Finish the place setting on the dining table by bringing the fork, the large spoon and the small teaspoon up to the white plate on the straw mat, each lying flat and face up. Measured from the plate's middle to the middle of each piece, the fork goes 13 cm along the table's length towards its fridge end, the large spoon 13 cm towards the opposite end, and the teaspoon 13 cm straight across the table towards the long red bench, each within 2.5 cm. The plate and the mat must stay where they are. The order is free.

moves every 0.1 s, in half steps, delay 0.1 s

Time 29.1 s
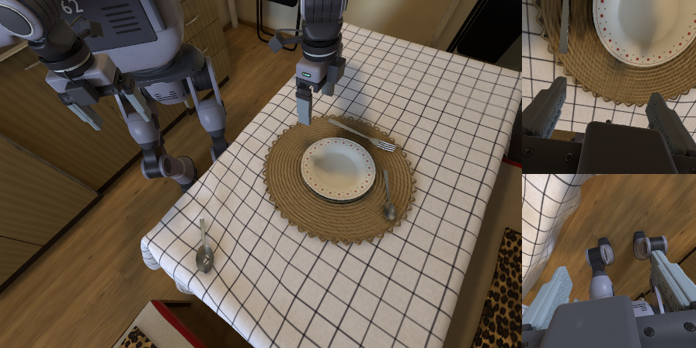C561 R419590333500600500401500484094e348547337 L523604349506600495441500419094e529568419

hold
hold
hold
hold
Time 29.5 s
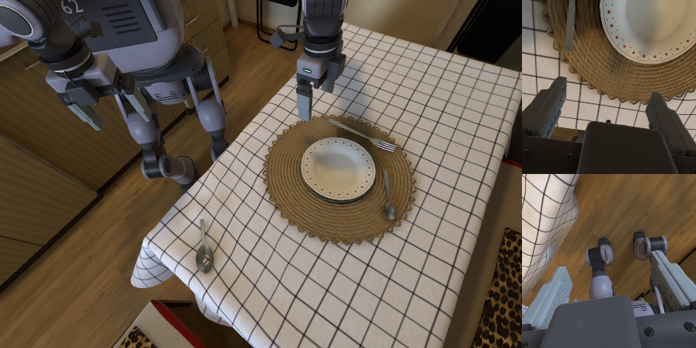C561 R419590333500600500401500484094e348547337 L523604351505600496441500419094e530567423

hold
hold
hold
hold
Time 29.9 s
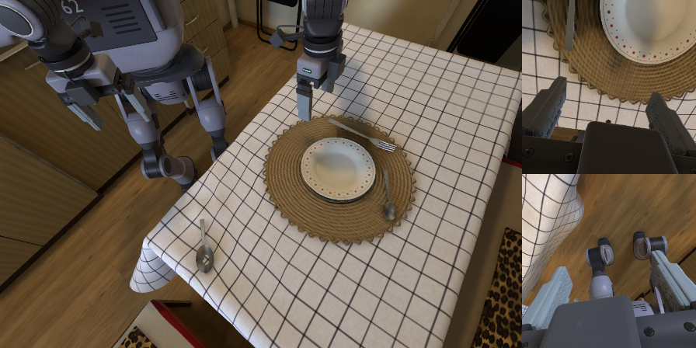C561 R419590333500600500401500484094e348547337 L523604351505600496441500419094e530567422

hold
hold
hold
hold
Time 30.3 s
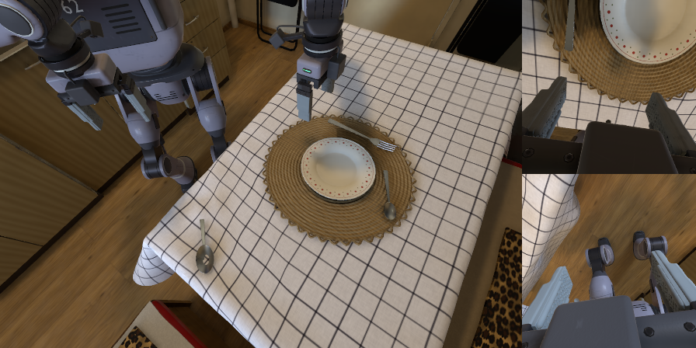C561 R419590333500600500401500484094e348547337 L523604351505600496441500419094e530567422

hold
hold
hold
hold
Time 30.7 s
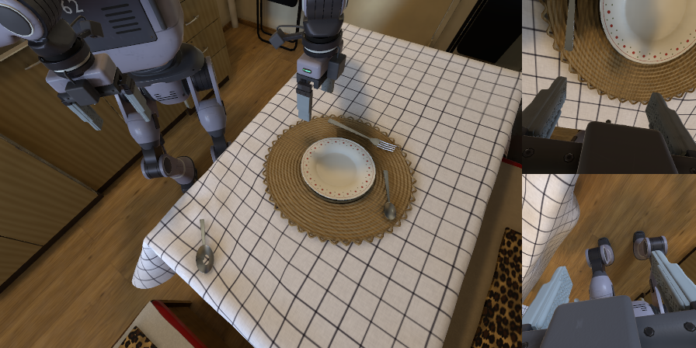C561 R419590333500600500401500484094e348547337 L523604351505600496441500419094e530567422

hold
hold
hold
hold
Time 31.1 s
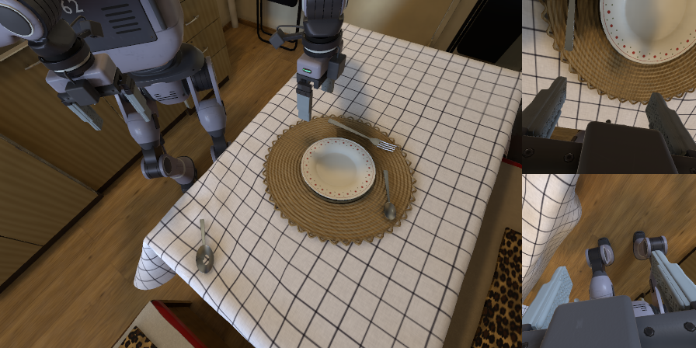C561 R419590333500600500401500484094e348547337 L523604351505600496441500419094e530567422

hold
hold
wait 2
R515508493494496499460 L488502486502514500460
R536518482486490498460 L475504467502534502460
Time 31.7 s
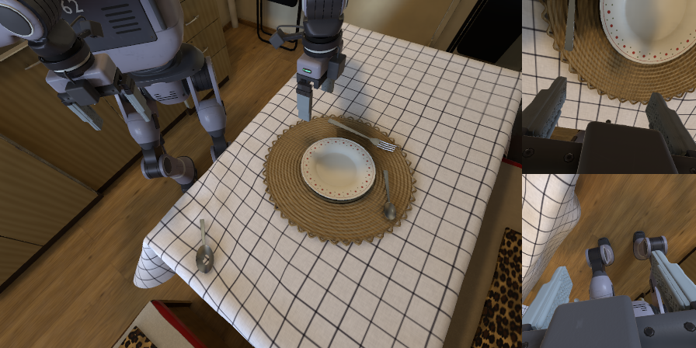C561 R419590333500600500401500484094e348547337 L523604351505600496441500419094e530567422

R558532469475484494460 L460508449504556503460
R572540460465478492500 L450510437506574503500
R579544455458474487500 L443508429506588503500e474520414
R581544453454470484460 L443508427506594503460e472498414
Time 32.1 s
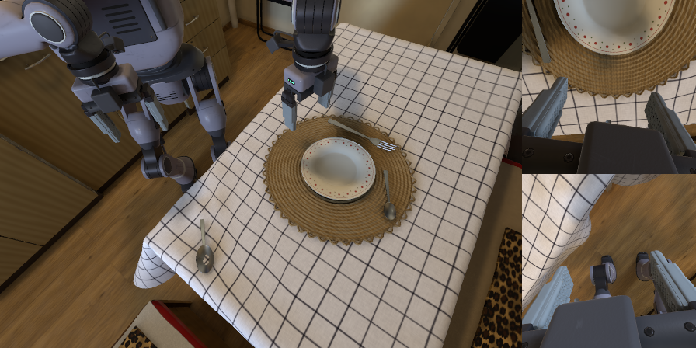C561 R430596328504599484403500474077e355548339 L516605341502600497416500445077e527572411

R578548457455470480460 L445506428506594501500e471482420
R576554460455470478460 L447508428506594501500e464484417
R567564465459472477460 L451508433506594499500e461482422
R560574472463474477475 L452508437507596497500e458480428
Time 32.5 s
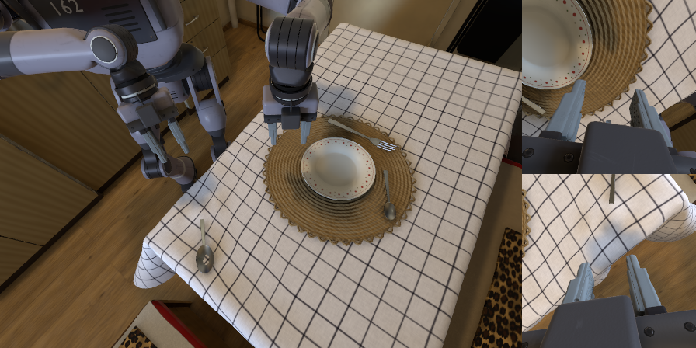C561 R446606319522588457411500455025e362552340 L505606326500600502400500510053e520571393

R544580479469478480500 L452506439505596495500
R529580485478482484500 L450508439505594495500
R518570491488490490500 L447510440505594495500
R509556495 L449508443503594494500
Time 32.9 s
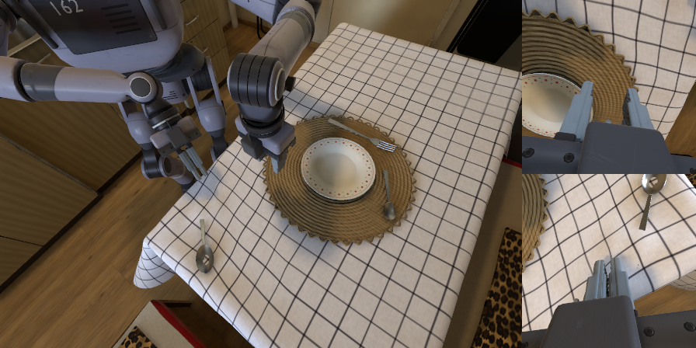C561 R456622314540573444419500441000e364563341 L495608313505600505429500570037e511568378

R504538499 L449508445501596492500
R498526498500500500500 L449506445499594492500
R500518500 L446510446499594492500
R500514502 L446512448499594494500
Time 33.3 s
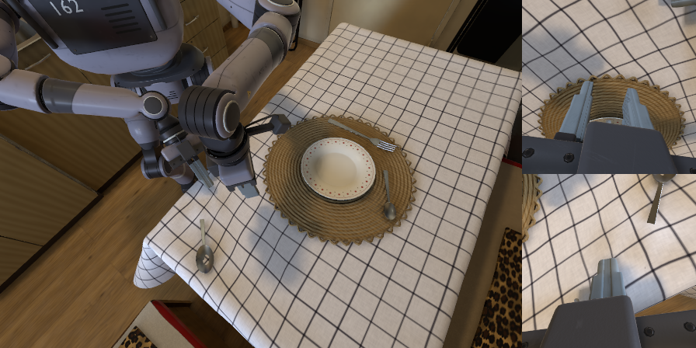C561 R457631313542571443420500440000e365568342 L484610301513599501489500599037e499566368

R500510502 L442514449497596493500e462490475
R500508500 L439514451495596493500
R500506500 L437516453493594493500
R500508500 L435522452495594495500
